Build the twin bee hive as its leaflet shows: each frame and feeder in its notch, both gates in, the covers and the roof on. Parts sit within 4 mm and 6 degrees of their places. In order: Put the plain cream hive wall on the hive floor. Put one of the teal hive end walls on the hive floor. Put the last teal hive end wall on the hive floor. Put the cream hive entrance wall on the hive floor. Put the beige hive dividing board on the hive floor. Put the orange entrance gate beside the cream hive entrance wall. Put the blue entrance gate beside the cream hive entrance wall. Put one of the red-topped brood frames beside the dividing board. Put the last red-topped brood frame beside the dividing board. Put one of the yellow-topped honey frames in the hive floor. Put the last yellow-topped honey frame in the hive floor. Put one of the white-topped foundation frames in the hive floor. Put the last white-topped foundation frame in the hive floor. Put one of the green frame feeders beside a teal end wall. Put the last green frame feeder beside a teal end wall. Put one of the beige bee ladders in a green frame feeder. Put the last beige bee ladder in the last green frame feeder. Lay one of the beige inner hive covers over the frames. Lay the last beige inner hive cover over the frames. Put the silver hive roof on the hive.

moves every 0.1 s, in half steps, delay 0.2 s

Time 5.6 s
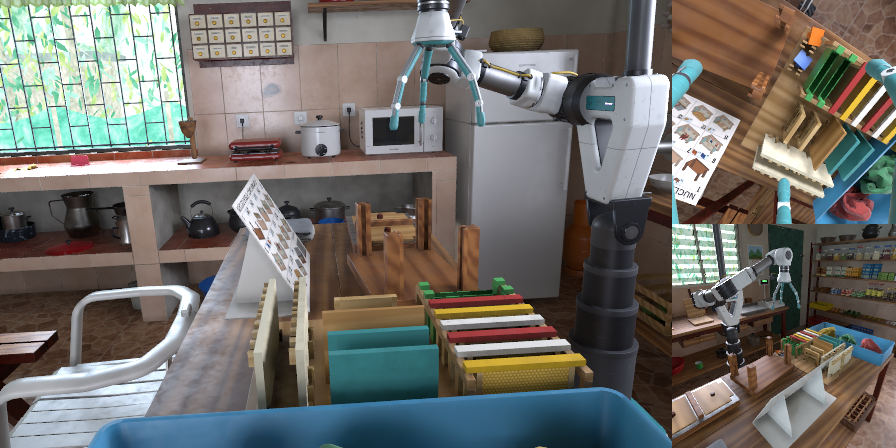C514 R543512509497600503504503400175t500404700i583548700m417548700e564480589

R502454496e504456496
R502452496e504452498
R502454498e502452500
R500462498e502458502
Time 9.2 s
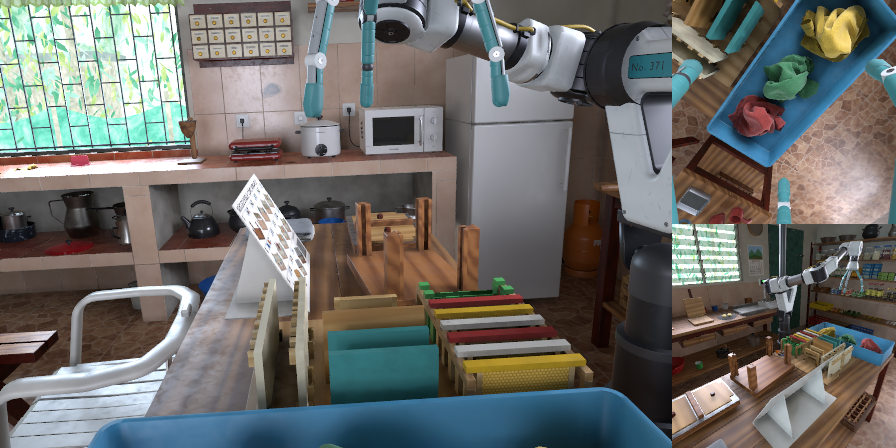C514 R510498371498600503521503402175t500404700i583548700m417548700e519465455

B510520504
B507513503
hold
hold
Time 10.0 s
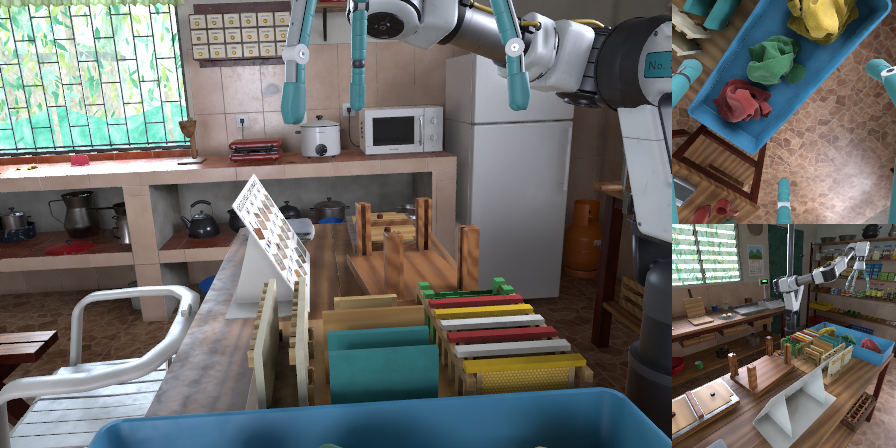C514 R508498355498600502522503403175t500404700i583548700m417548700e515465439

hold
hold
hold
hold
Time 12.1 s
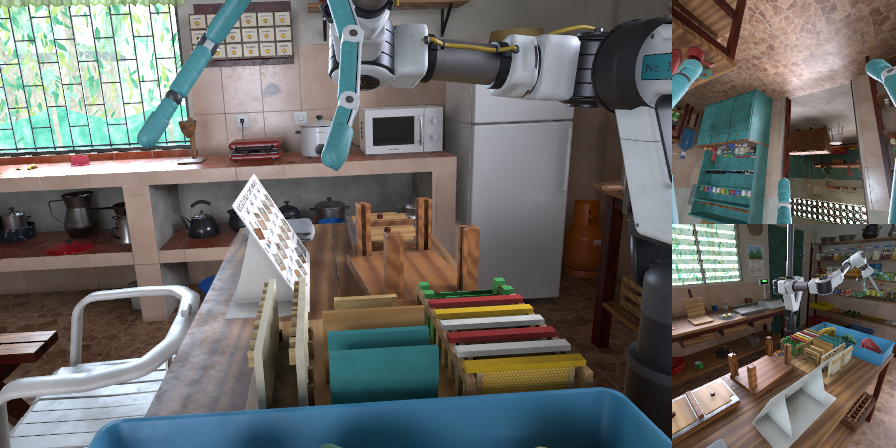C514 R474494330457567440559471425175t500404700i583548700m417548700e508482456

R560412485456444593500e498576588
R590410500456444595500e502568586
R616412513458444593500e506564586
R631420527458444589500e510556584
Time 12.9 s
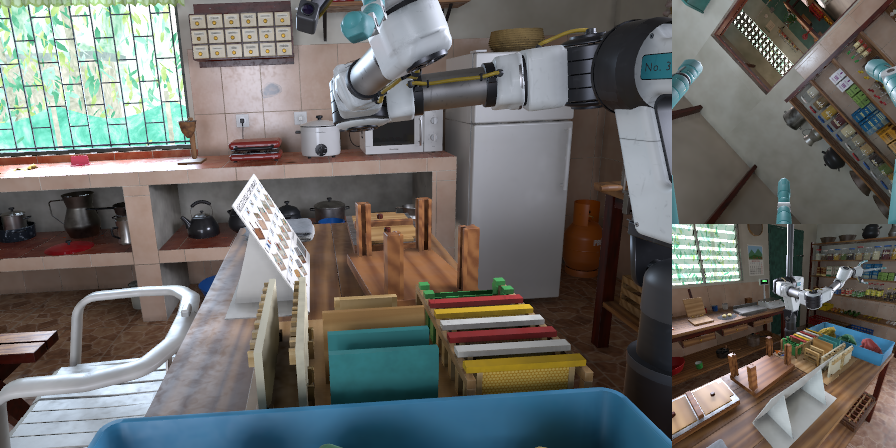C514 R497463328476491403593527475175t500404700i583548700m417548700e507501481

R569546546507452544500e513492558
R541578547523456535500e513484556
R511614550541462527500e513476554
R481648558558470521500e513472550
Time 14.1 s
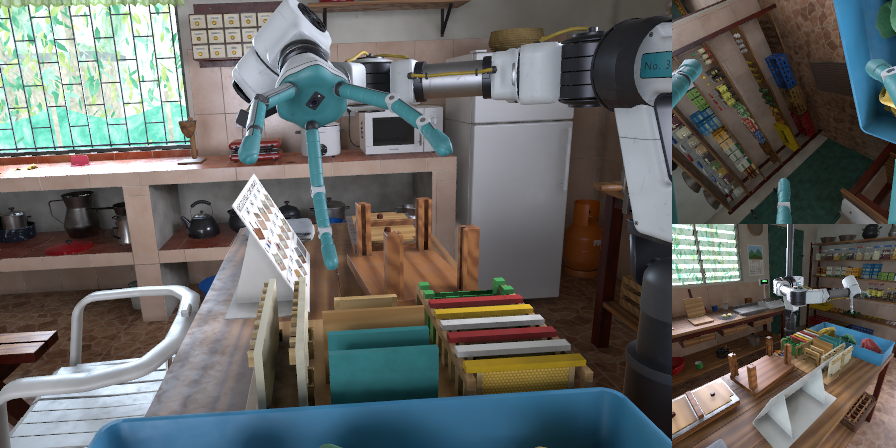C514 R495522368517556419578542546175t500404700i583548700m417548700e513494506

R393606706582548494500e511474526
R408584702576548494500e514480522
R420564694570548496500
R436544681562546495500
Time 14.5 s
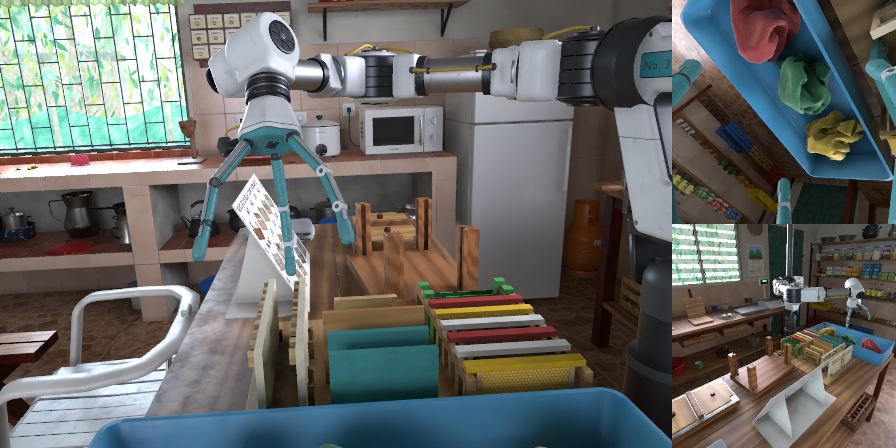C514 R475545402504586449590519540175t500404700i583548700m417548700e516491512

R448530663554544497500e508486516
R463518641546538497500e506494514
R471512617538532499500
R482508592530526499500
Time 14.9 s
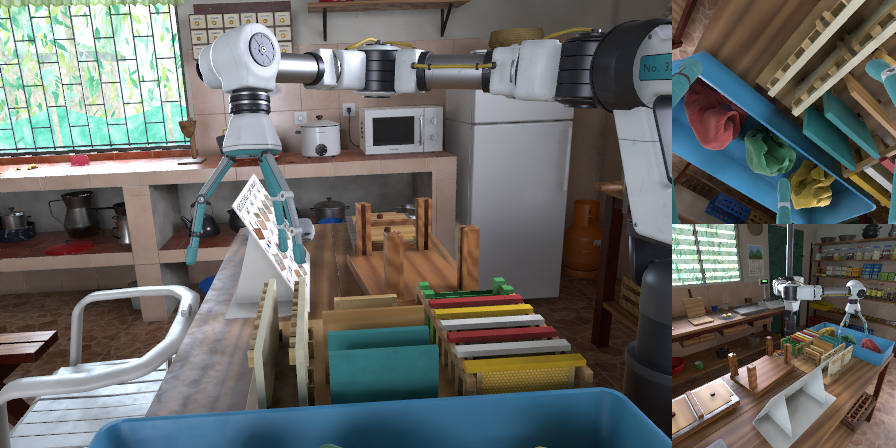C514 R464553432498598479598506520175t500404700i583548700m417548700e518487515

R489502566522520500500
R495498540514512500500
R500498520508506500500
R502498506
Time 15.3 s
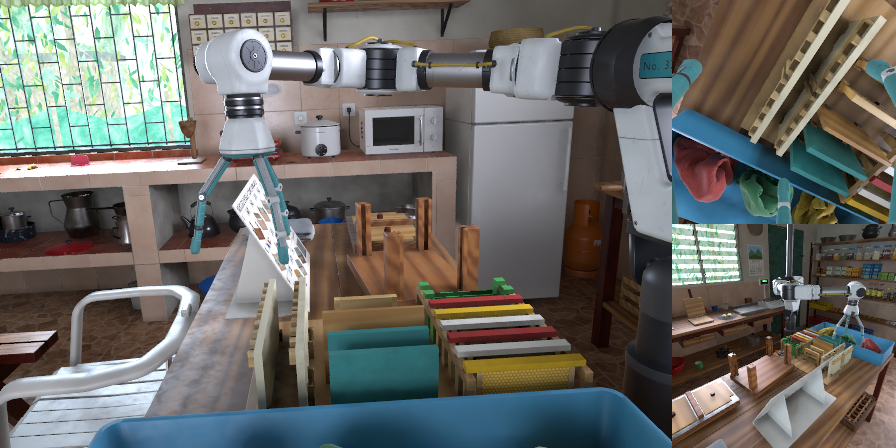C514 R460555448497600495600503507175t500404700i583548700m417548700e519486517

hold
hold
hold
hold
R504496496
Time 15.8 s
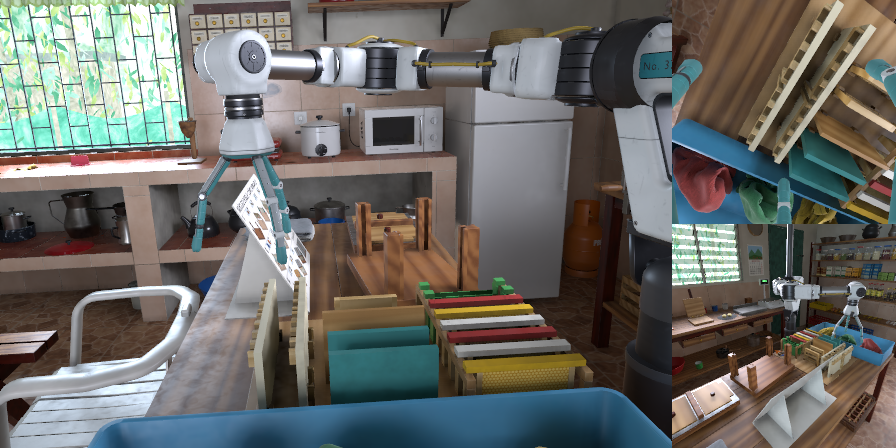C514 R460555450497600498600503505175t500404700i583548700m417548700e519486517

R504494496
hold
R504494496
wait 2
R504492498t500505500i495497500m505497500
Rt500511500i490495500m510495500
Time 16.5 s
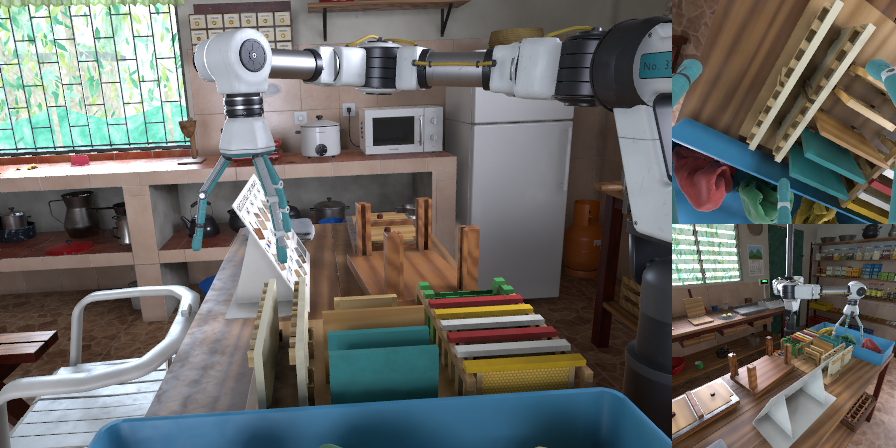C514 R460555450497600498600503505175t500404700i583548700m417548700e519486517

R502528498t500512500i490494500m510494500
R502572496t500511500i491494500m509494500
R502608496t500511500i490494500m510494500
R502618496t500511500i490495500m510495500
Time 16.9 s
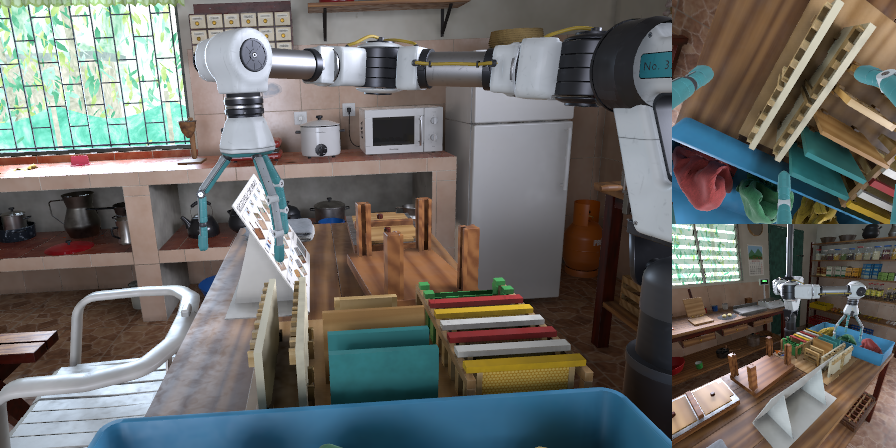C514 R460556450497600498600503505154t500417700i572542700m428542700e519486517

R502602498t500511500i490495500m510495500
R504578500t500511500i490494500m510494500
R502548500t500511500i490494500m510494500
Rt500511500i490494500m510494500
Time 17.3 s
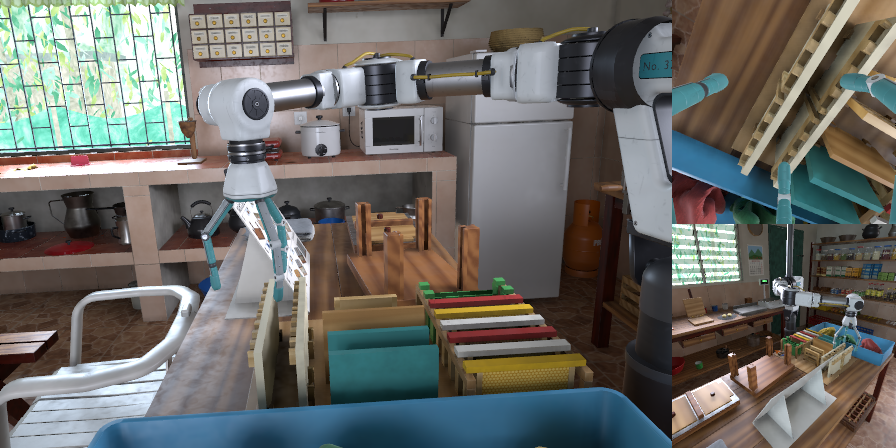C514 R460574449498600498600503505123t500432700i559534700m441534700e518493516

Rt500511500i490494500m510494500
R504500498t500511500i490494500m510494500
Rt500511500i490494500m510494500
Rt500510499i488493499m512493499
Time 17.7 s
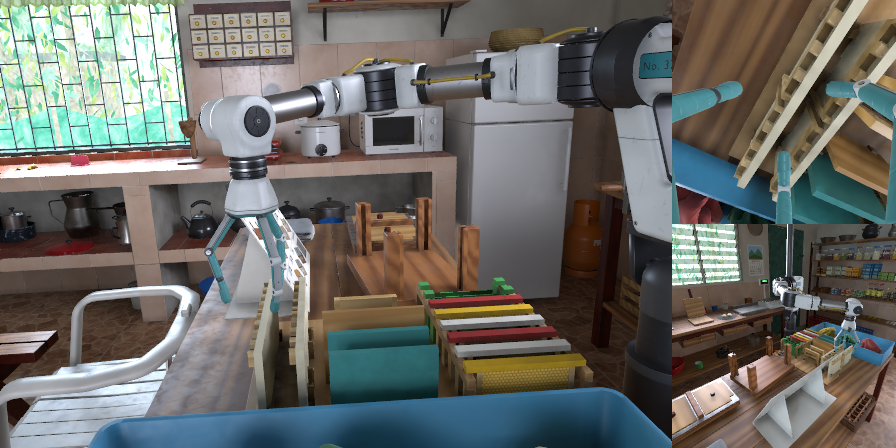C514 R460578449497600498600503505092t500447700i545526700m454526700e518496516

Rt500501500i499499500m501499500
R504500498t500501500i501501500m499501500
R506514500t500499500
R508528500t500501500
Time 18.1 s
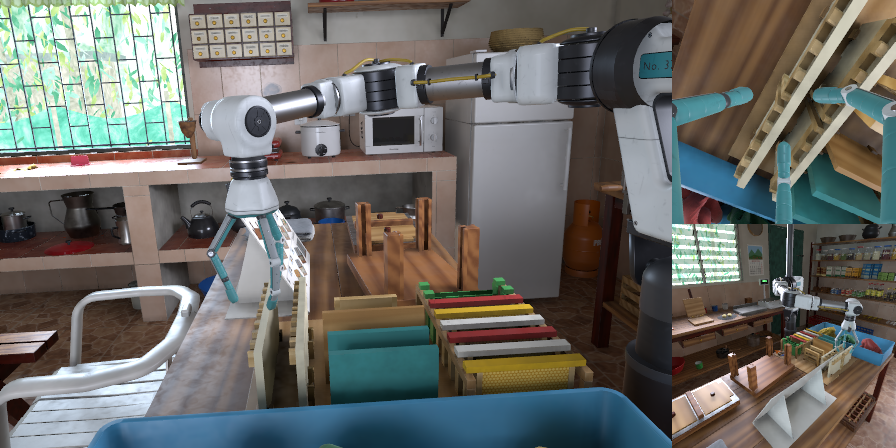C514 R460578449497600498600503505073t500456699i537521699m463521699e518496516

R508540500
R504540500
R504528498
hold
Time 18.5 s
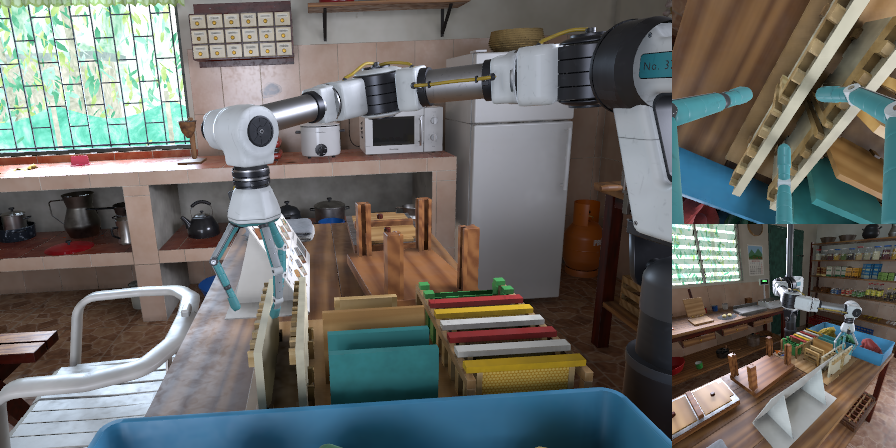C514 R461583450497600498600503505074t500457699i538522700m462522700e518497516

hold
hold
hold
R502498500t500514501i489494500m511494500
hold
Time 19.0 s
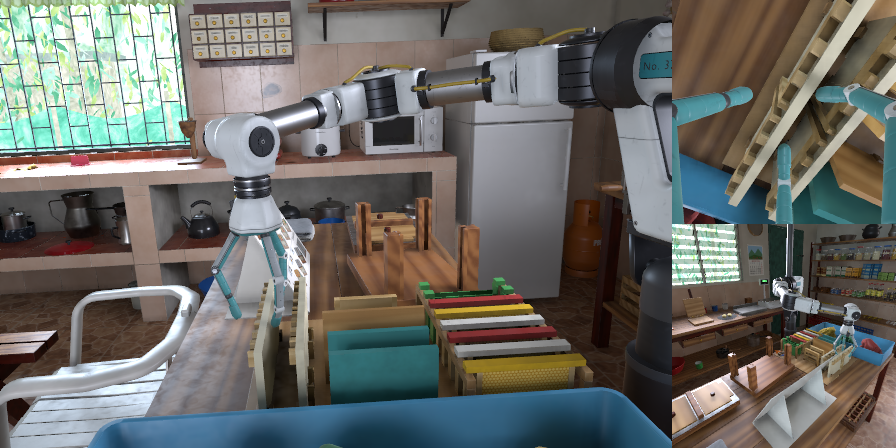C514 R461586450497600498600503505074t500457700i538522700m462522700e518499516

Rt500515500i492495500m508495500
Rt500516499
Rt500516499
Rt500515498
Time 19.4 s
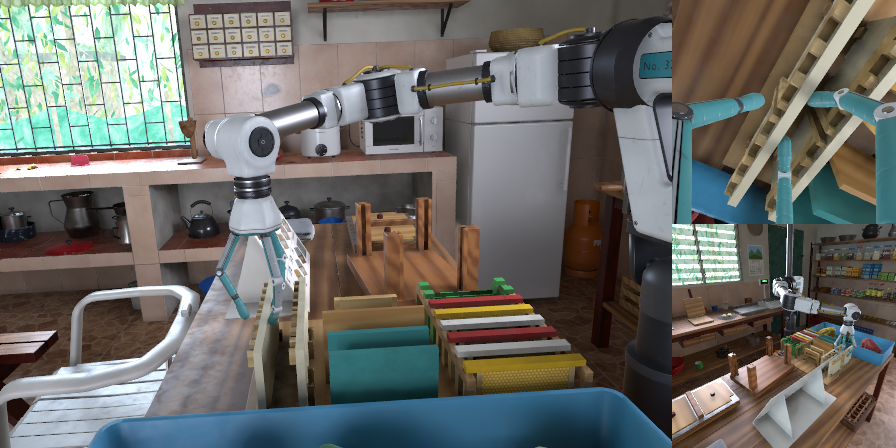C514 R461586450497600498600503505049t500472700i528517700m472516700e518499516

Rt500516497
Rt500517496
Rt500517495i499496499m501496499
Rt500518494i499493499m501494499
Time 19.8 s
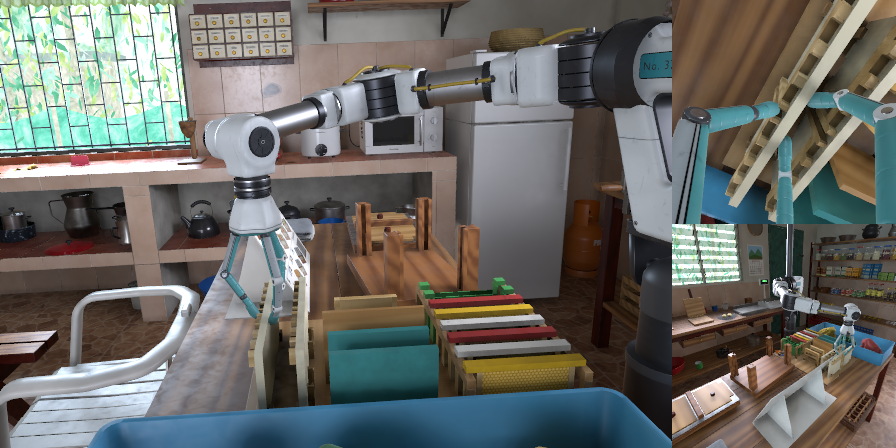C514 R461586450497600498600503505037t500490699i527518700m473518700e518499516

Rt500518494i499490499m501491499
Rt500519492i498487498m501487498
Rt500519491i498483498m501484498
hold
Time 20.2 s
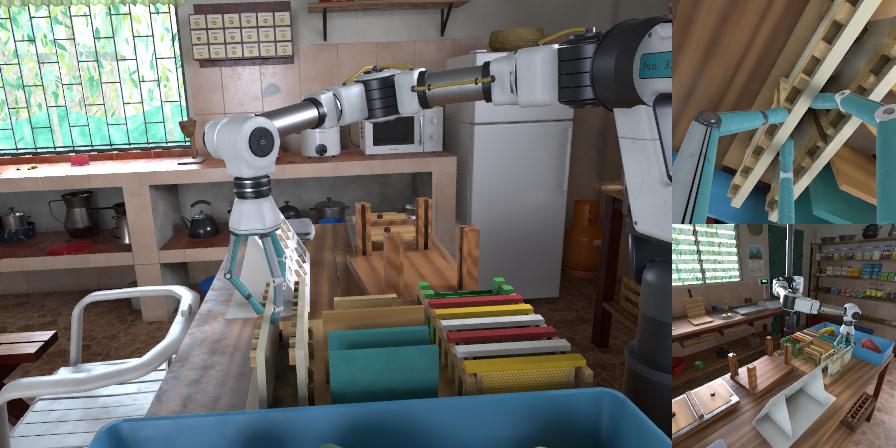C514 R461586450497600498600503505032t500500698i528519700m473519700e518499516

R502492498
R502474498
R502448498
R504412500
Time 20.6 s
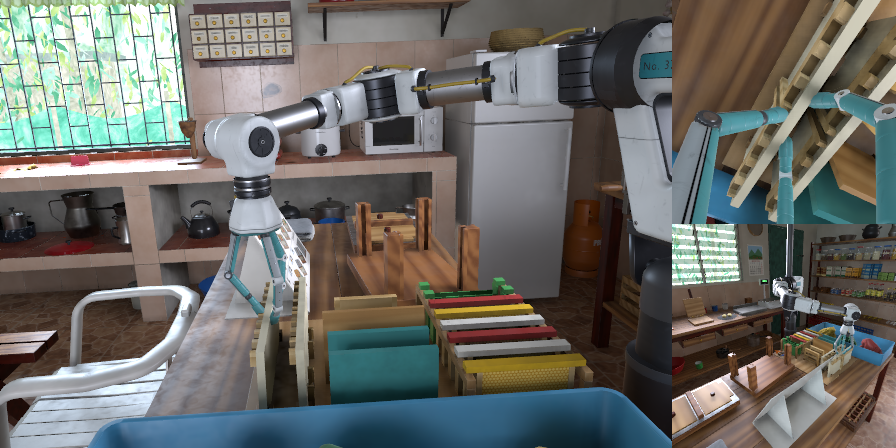C514 R461586450497600498600503505032t500499698i528518700m473518700e518499516

R506382502
R510364508
R516354514
R529354529
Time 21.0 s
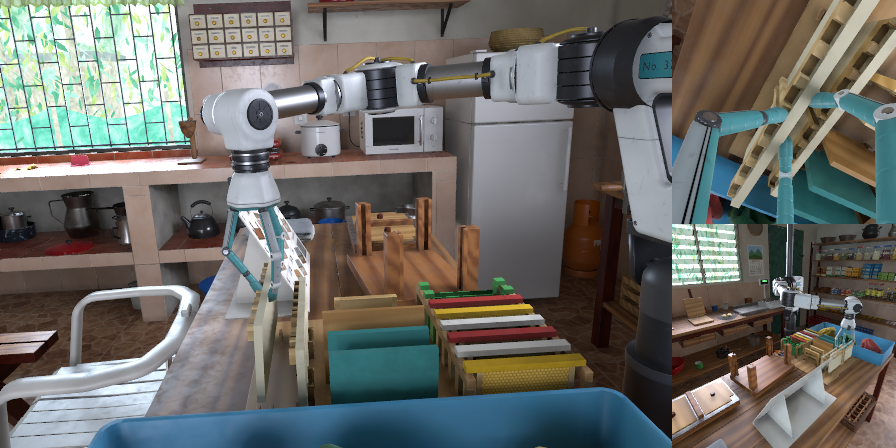C514 R461573450497600498600503505032t500499698i528518700m473518700e519495518

R545362545502500500500e533444545
R565378565502498500500
R582400582
R594424596502496498500
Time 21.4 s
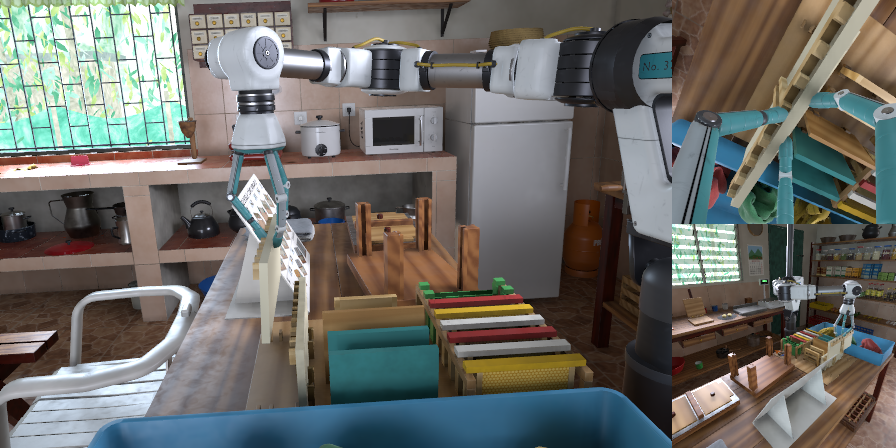C514 R465551455497600498600504505032t500499698i528518700m473518700e522487522

R600446608
R601460614502496498500
R603468616
R605470614504496498500
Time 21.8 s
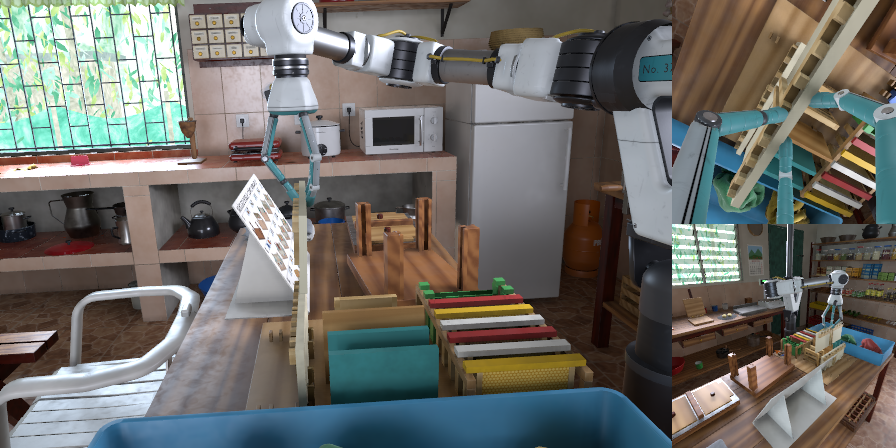C514 R479540471496600498600504507032t500499698i528518700m473518700e533483536

R608468612e620512583
R610468612504496498500
R610470612
R610472610502496498500
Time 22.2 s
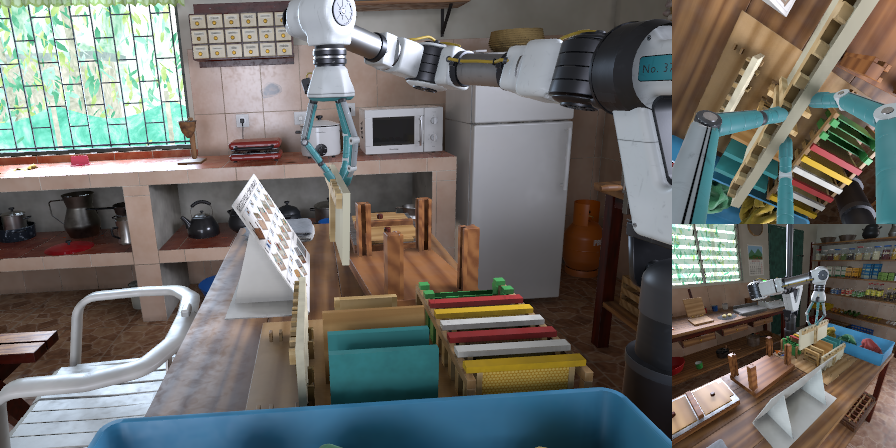C514 R495535489496600499600504509032t500499698i528518700m473518700e550485550

R610474610
R610472608504496498500
R608472608
R606472606
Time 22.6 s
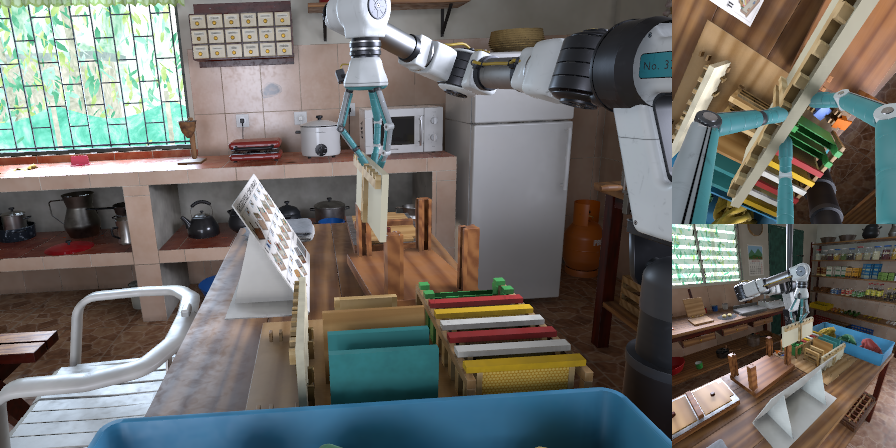C514 R512532507496600500599504511032t500499698i528518700m472518700e571489561

R604470606502496498500
R604470606e666478508
R604470608504496498500e674452498
R606470610e682438484
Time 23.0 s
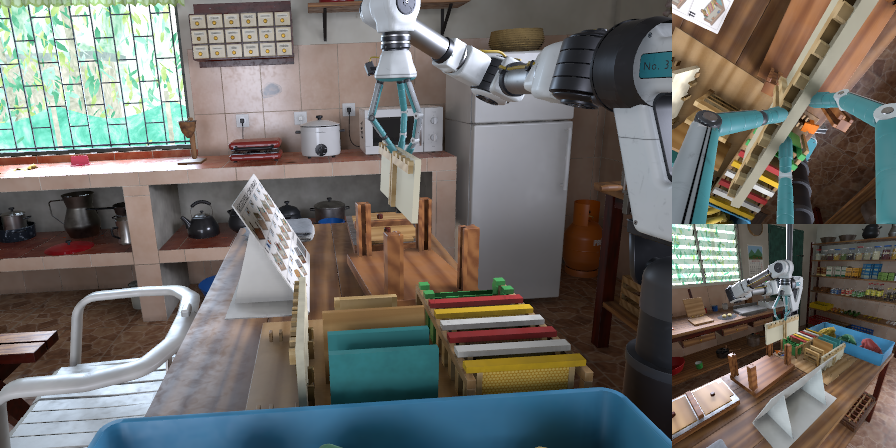C514 R528528525497600501599503512032t500499698i528518700m472518700e592494565

R606470612504496500500e683424466
R605476614504496500500e681416450
R604488612e669410436
R588518596504498500500e639422435
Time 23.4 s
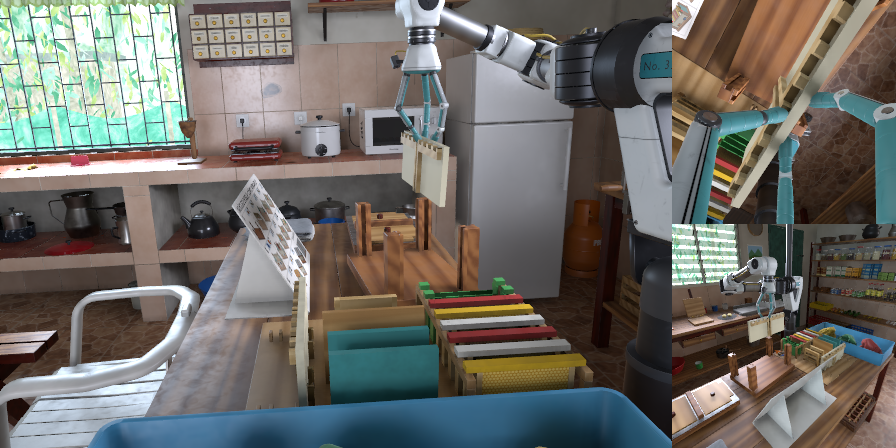C514 R544524543497600502599503514032t500499698i528518700m472518700e620486564

R568552576e603460448
R543568547
R523568525502498500500
R508548510
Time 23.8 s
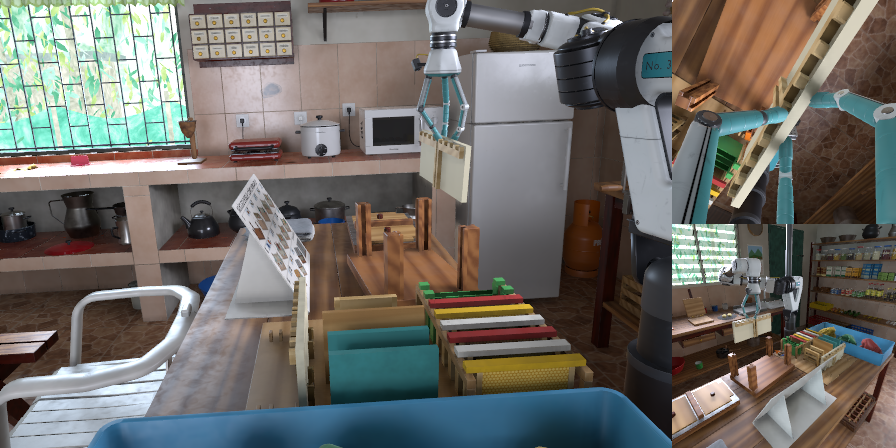C514 R557528558497600503599502515032t500499698i528518700m472518700e644474555

hold
hold
hold
hold
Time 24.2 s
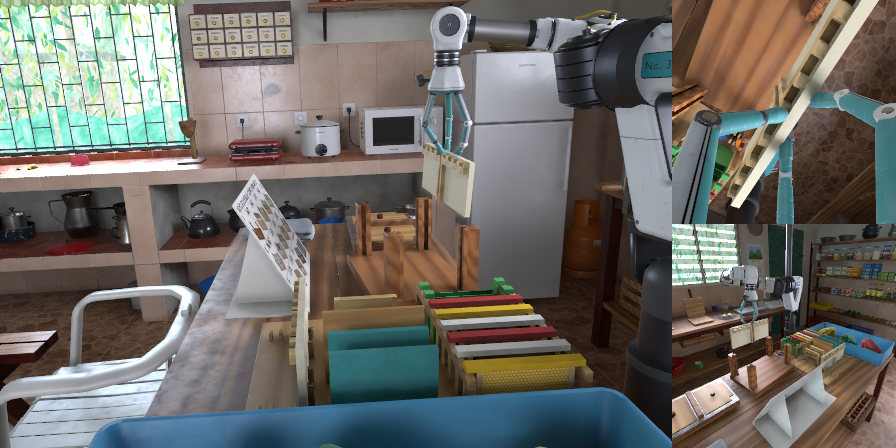C514 R559536561497600504599502516032t500499698i528518700m472518700e648475553

R500496496
hold
R498496496
R496496494
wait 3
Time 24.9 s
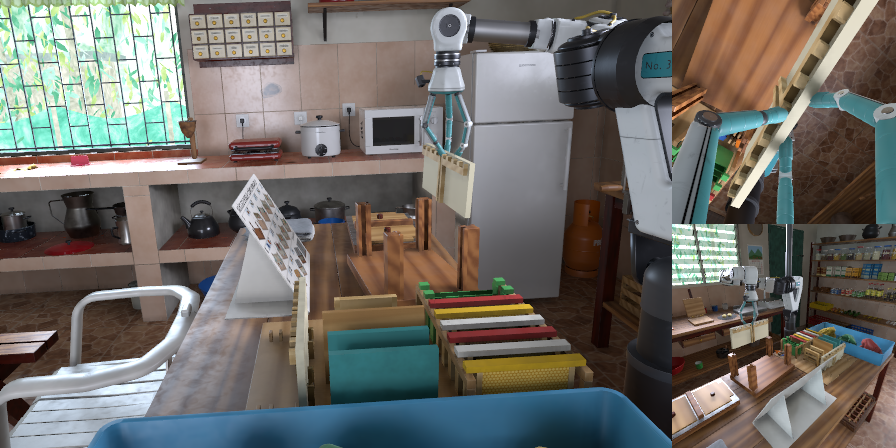C514 R559536561497600504599503516032t500499698i528518700m472518700e648475553

hold
R498502500500500498500
R496510504500502496500
R496514508500502492500
R496514508502502492500
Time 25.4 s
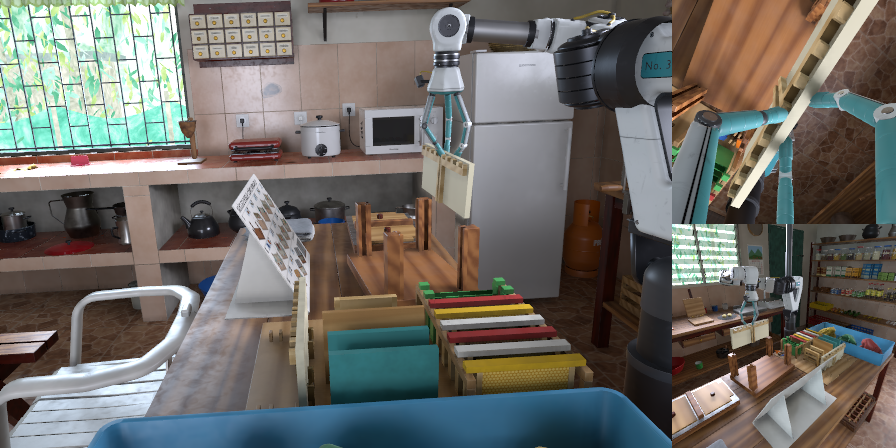C514 R559536560497600504599502516032t500499698i528518700m472518700e648475553

R498510504
R498504500
hold
hold
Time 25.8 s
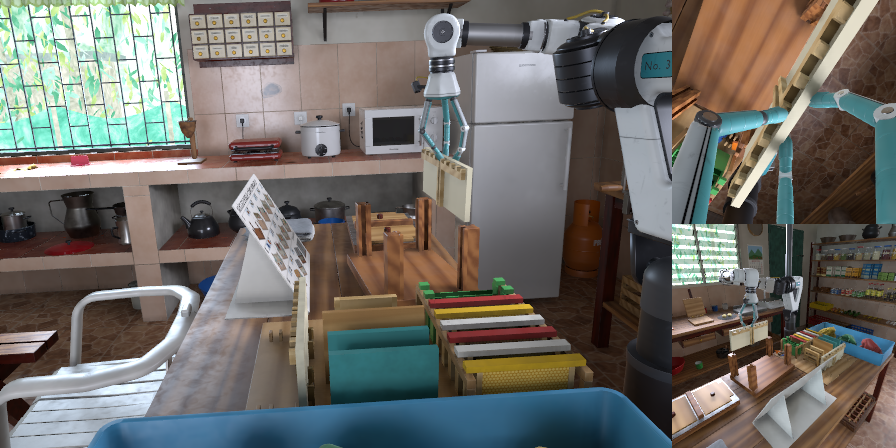C514 R559539562501600504599498515032t500499698i528518700m472518700e645474554

hold
R500496496
R502498496500498500500
R502502496
R502504496
R500508496
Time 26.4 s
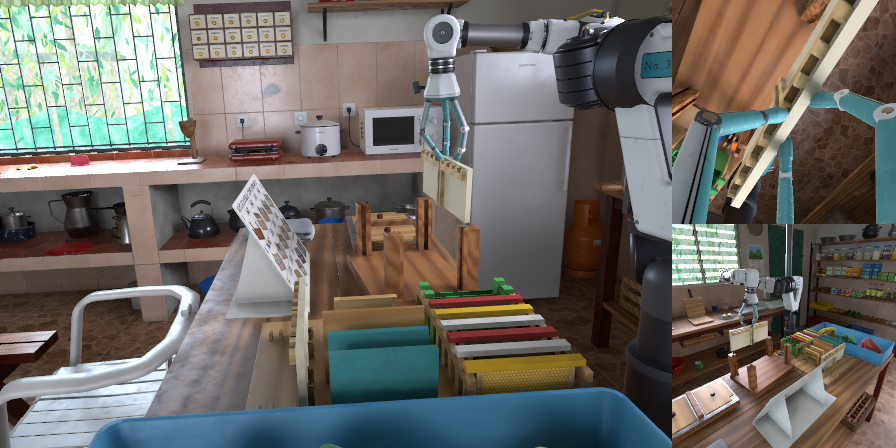C514 R559539562501600504599498516032t500499698i528518700m472518700e645474554

R500508496
R500510496
R500510496
R502508494
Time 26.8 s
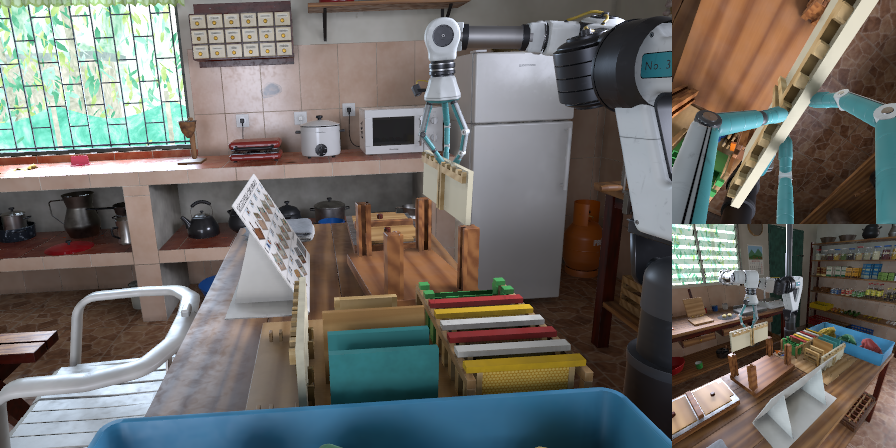C514 R559541562501600504599498516032t500499698i528518700m472518700e646474554

R502504490
R502500488
R500500488
R500502494498500498500
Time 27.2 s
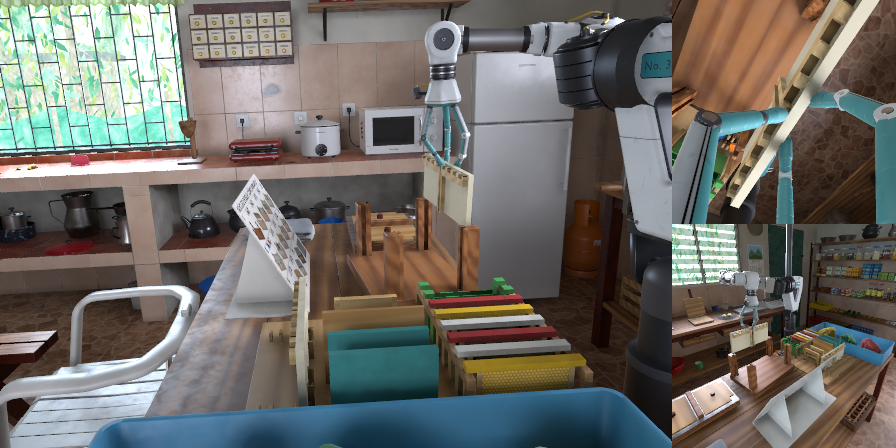C514 R559543561501600504599498516032t500499698i528518700m472518700e646475554

R498506500496500498500
R498508506494500498500
R498508506492500498500
R498508506
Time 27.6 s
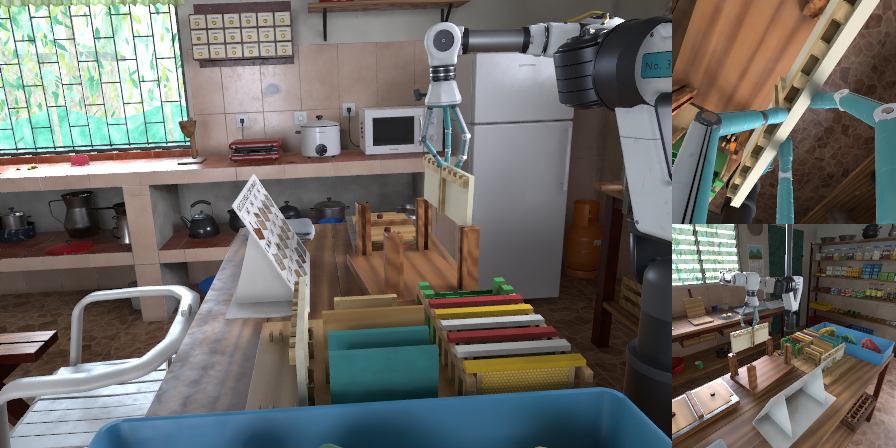C514 R559544561502600503599498516032t500499698i528518700m472518700e646475554

R498508504
R498508502498500500500e494514506
R498508502
R500508502
